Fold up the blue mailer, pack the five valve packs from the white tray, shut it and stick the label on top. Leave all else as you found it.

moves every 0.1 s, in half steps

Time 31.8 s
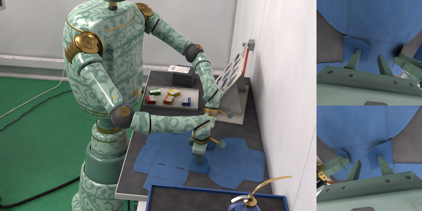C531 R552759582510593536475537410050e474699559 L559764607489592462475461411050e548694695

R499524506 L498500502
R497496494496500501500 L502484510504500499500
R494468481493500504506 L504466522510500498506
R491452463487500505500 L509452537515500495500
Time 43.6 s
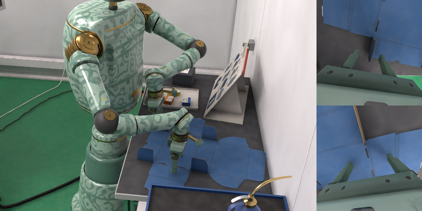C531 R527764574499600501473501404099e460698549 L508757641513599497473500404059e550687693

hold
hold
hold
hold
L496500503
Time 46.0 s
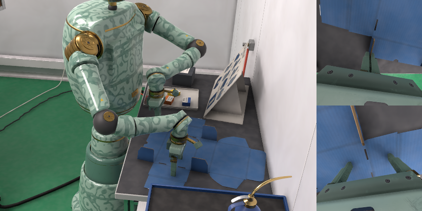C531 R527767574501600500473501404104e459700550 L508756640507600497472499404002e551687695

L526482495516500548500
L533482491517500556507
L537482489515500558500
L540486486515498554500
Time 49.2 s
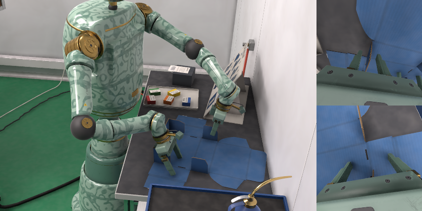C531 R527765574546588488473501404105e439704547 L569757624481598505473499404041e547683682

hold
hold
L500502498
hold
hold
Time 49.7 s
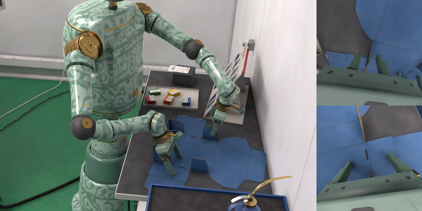C531 R527765574546588488473501404105e439704547 L569758623481598505473500404041e547683681

hold
L501504496500502500475
L503506495500504500460
L503504495
hold
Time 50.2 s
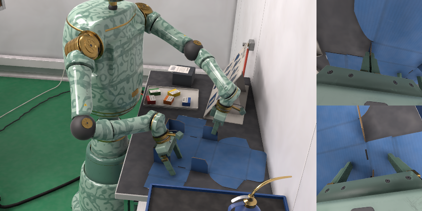C531 R527765574546588488473500404105e439704547 L570759623481598505472500404002e545683679

hold
hold
hold
L500496498496500491506
L496492499494498479500
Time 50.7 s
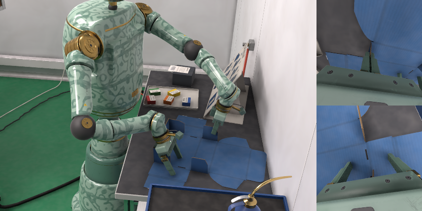C531 R527765574546588488473500404105e439704547 L569758623481598505472500404002e546683681

L488484502489498465500
L480480504487500454506
L473478507484500448500
L469480508483500446500
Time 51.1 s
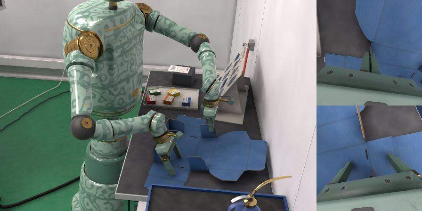C531 R527765574546588488473501404105e439704547 L566755624515599497472501404003e554679695

L465484509481500445500
L465488507481500445500
L465492507484502448500
R497516496 L466496505486502452500
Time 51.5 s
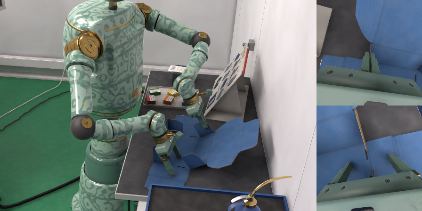C531 R527765575545588488474501403105e439704547 L560752626554583485473500404003e554680697

L466502505487502456500e479548488
L466506505488502462500e471570498
L463514507491502477500e467574510
L461520508497500494500e471566518
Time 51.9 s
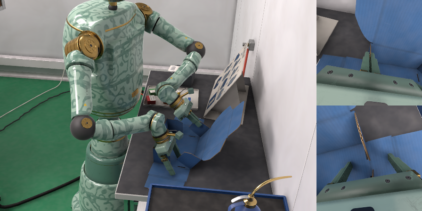C531 R527765575545588488474501404105e439704547 L554752628576561478472500404003e549692696

L460528506501502506506e475552519
L464532505502500512500e477544519
L474532503502500512500e484528513
L484530501502502512500
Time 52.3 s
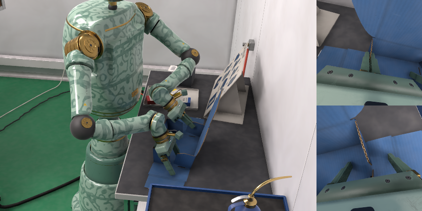C531 R527765575546588488474500404105e439704547 L547756629575563479472500404003e544701699

L492524500502502510500
hold
hold
hold
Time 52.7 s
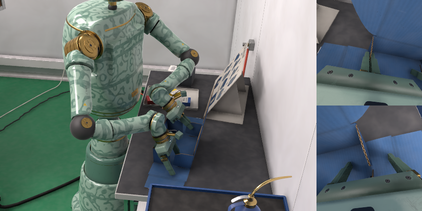C531 R527765575546588488474500404105e439704547 L546757630573565479472500404003e544702700

L494514499500498502505
L486516503500496500500e482526503
Le485524505
L490510502
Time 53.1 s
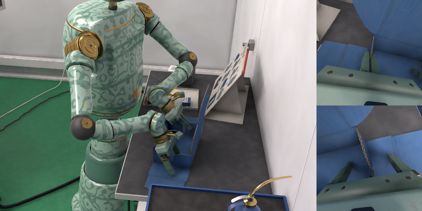C531 R527765575545588488474501404105e439704547 L545758630575563480474500403003e541705700

hold
hold
R497516496497502496460
R497516496497502496460
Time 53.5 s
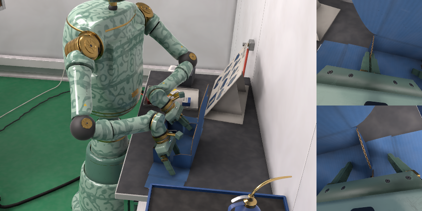C531 R527765575545588488474501404090e439704547 L545758630574564480474500404003e541706700

R497516496495500497460
R502500500502500498507 L500500498500500500500
hold
hold
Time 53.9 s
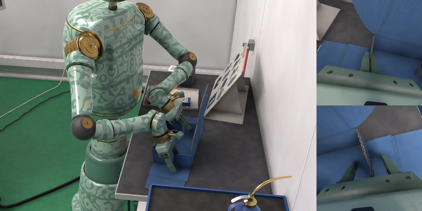C531 R527765574544589489473502404071e440704546 L545758630574564480474500404003e541706700

R498504502497500496500
hold
hold
R500512500497498494496
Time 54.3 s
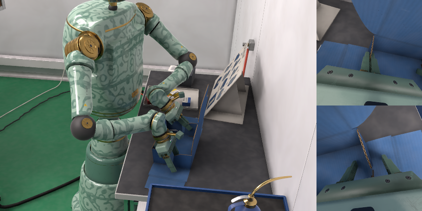C531 R527765574545589489473501404071e439704547 L545758630574564480474500404002e541706700

R498516500494498491500
R496518501
hold
hold
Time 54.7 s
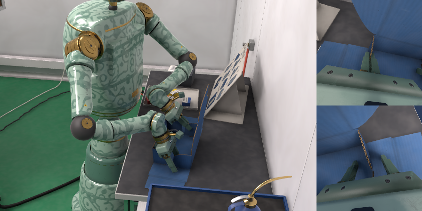C531 R528765574546588487474499403067e439704547 L545758630574564480473500404002e541706700

hold
R494514503499500494500
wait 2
R500516500
R506516499 L500500500
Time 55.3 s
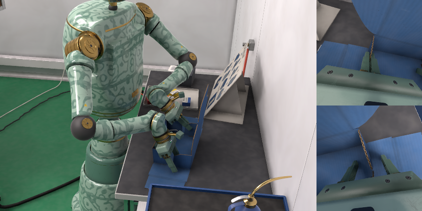C531 R528765574546588487475499403067e440704547 L545758630574564480473500404002e541706700

R504516499
hold
hold
hold
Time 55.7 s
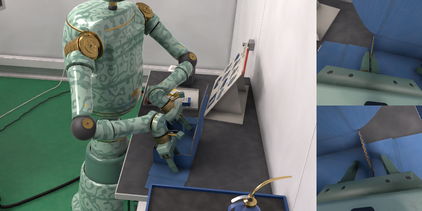C531 R529765574547588488475500403067e440704547 L545758630574564480473500404002e541706700

R500514498497502494487
R500512498497502496460
R498512498497500496460
R497512496497500494468
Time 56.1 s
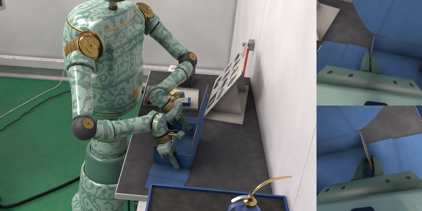C531 R529765574547587488475500403008e440704547 L545758630574564479473500404002e541706700

hold
hold
R495512497
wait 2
R495514497 L500490500500500500533
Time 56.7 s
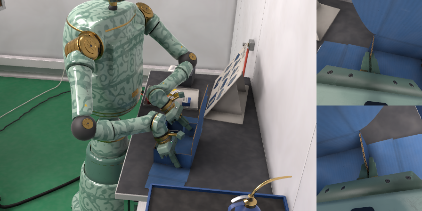C531 R529765574548587488475501403002e440704547 L544758630574564480473500404002e541706700

R495516497 L500482500500500502540e498504511
L496476503503498516500e505500515
L491474508506498529508e513490516
L491472508509498535500e519482515
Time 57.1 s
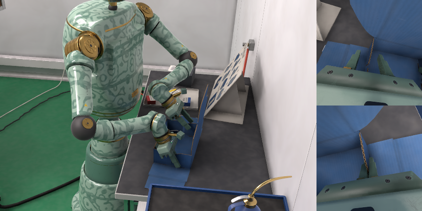C531 R529765574548587488475501403002e440704547 L544754631567572482474500403051e543705703

L489472516510498539500e520478519
L484466552510500551500
L484466593511502565533
L495492617510504571500
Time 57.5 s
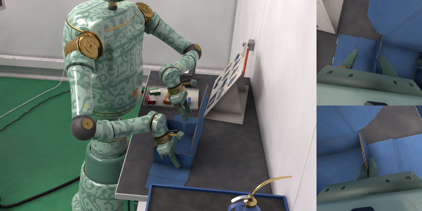C531 R529765574548587488475501403002e440704547 L541747642537592488475497403081e549699715

L507528617508504570519
L514572593504502552500
L515596564502500530500
L509572535502500512500
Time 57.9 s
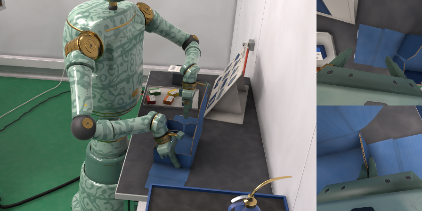C531 R529765574548587488475501403002e439704547 L542757660501600491476491403100e545699738

hold
hold
hold
hold
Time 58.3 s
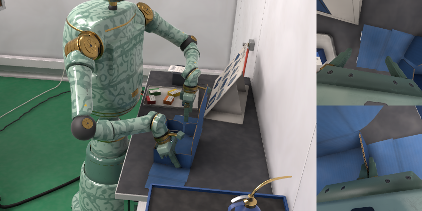C531 R529765574548587488475501403002e440704547 L543763663499600491476491403100e544700740

L500514498500502502500
L499526496
L500526498
L500520500
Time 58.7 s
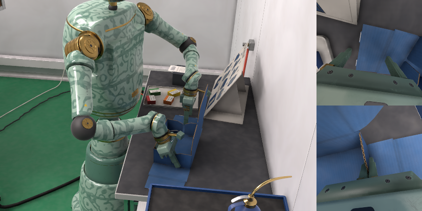C531 R529765574548587488475501403002e440704547 L543768663498600491475491404100e543702739

L500512500
hold
hold
L491508477502500502511
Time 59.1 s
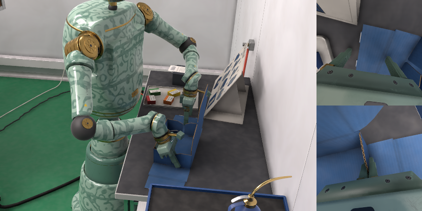C531 R529765574548587488475501403002e440704547 L543768663498600493475493403100e543702739

L482506459504500499500
L482506459
L490502469496500501500
L497500484
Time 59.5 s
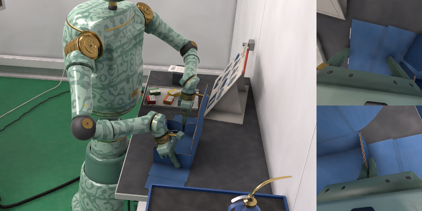C531 R529765574548587488475501403002e440704547 L541768657499600497475496403110e544704731

R496516499 L498498488
L498490488
L495480487
L495468485
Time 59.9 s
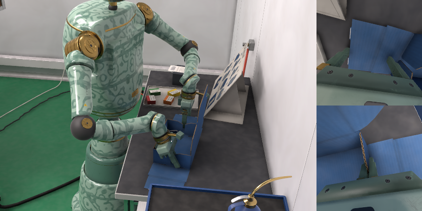C531 R529765574548587488474500403002e439704547 L540766657499600496475496403110e545703731

R498516500498500498500 L495462483494500501500
R498516500 L494460479491500504500
L493458475489500504500
L490460469486500503500
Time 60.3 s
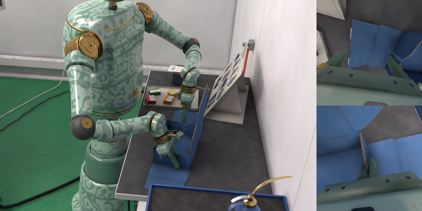C531 R529765574548587488474500403002e439704547 L540759654498600493475492403110e547700730

L489464465486500503500
L489470463487500505500
L492476471487500505490
L501476504483500505500
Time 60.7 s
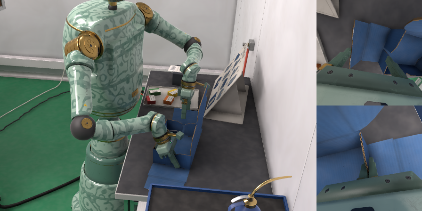C531 R529765574548587488474500403002e439704547 L539751649496599485476485404100e549698729

L510480541477500507487
L517504564476500505500
L517532566480500504495
L512552540484500503500
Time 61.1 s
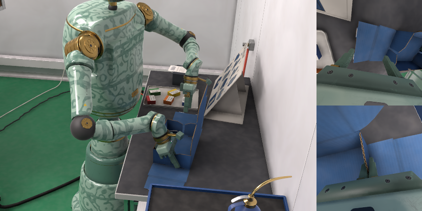C531 R529765574548587488474501403002e439704547 L541752660493596472476471407085e543697747

L506554511488500502495
L497538486
L492514471498500500488
L493496473502500500500
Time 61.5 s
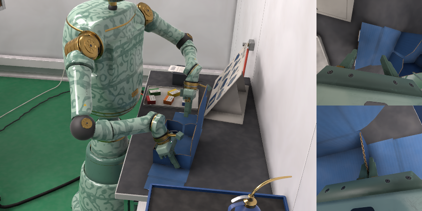C531 R529765573548587487474500403002e439704547 L541760660492594468476467409070e539700749

L493484473502500502480
L491482473504500501500
L490484469504500499460
L491494475502500500460
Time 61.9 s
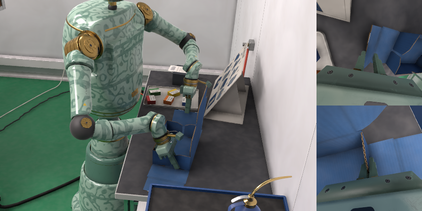C531 R528765572548587486473499404003e439704547 L541754659494597475476474406013e543699745

L491508475496500503477
hold
R504502497500500500500 L504502497500500500505
hold
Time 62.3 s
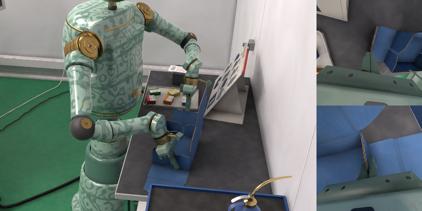C531 R528765572548587486472500404003e439704547 L541752657493597475476474406000e544698743

hold
hold
hold
R498508500 L496488503500500500540
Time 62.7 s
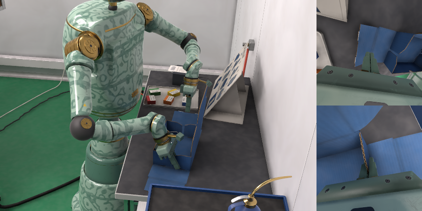C531 R529765572548587487473500404002e439704547 L541753657494597475476474406015e544698743

R500514500 L495482505498498500540
L501496514492498502540
L507522523487500505540
L508550519485500505540
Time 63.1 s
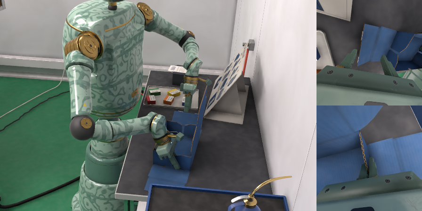C531 R529765572548587487473501404002e439704547 L542754661492595469477468408080e542697749

L506562509484500503515
L502544502
hold
L500502500
hold
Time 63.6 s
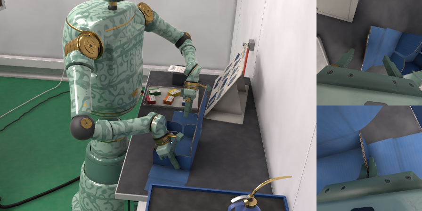C531 R529765572548587487473500404002e439704547 L542761661491593464477463410085e538700752

hold
hold
L494502481
L487502466500500502495
L489500463
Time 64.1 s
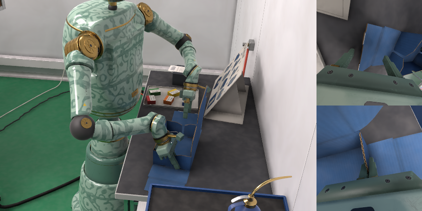C531 R529765572548587487473500404002e439704547 L541762659491593464477463410085e538702749

L495496473500500500492
L497488484502500500500
L498480488504500499488
L498480488506500499500
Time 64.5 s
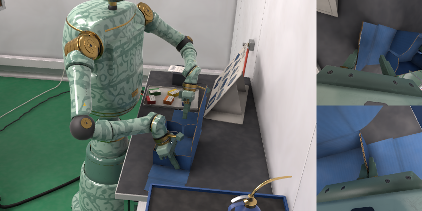C531 R529765572548587487473500404002e439704547 L539759654491593465477464409060e540703745

L498482490508500498476
L500486498510500498500
L503490506511500496500
hold
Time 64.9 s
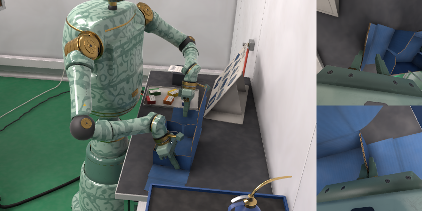C531 R529765572548587487473500404002e439704547 L539756653492595471477470408036e543701742

L502498502504500499500
L500500500
L500500500500500500464
hold
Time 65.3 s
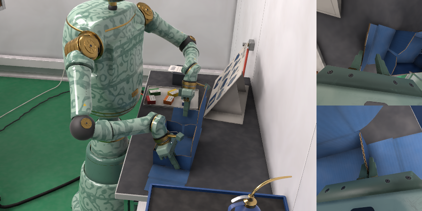C531 R529765572548587487473500404002e439704547 L539756654493596473477472407031e543701741

hold
hold
hold
hold
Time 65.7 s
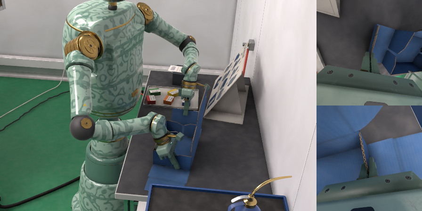C531 R529765572548587487473501404002e439704547 L539756654493596472476471407002e543701741

L499490494518500498500
L495478487533498493500
L494474479539500492500
L493476477537500493500
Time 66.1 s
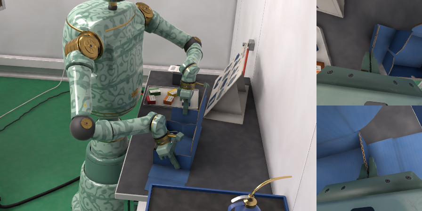C531 R529765572548587487473501404002e439704547 L538751651498600495476494403002e549697728

R499514496 L493474475535500493500
L493476473533502491500
L492478471535502491500
L490480469535500491500e500456396
